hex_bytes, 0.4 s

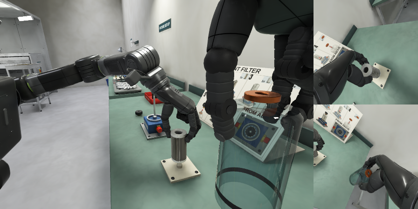R 87 58 128, 0 100 0, 96 0 29, 50, tips 13 13 124, 24 78 126, 7 79 125, -10 43 56, -22 42 51. L 56 218 380, 0 100 0, -95 0 31, 36, tips 15 -19 124, 24 -70 125, 7 -69 125, -10 -43 56, -22 -42 51. Camera 1183, -1 32 95, 100 3 0

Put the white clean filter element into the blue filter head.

800800800800800800A2A80E7FE80B8008008008008008008008008008008008008088095BC800800800C81800800800800800800800800800800800800800800800
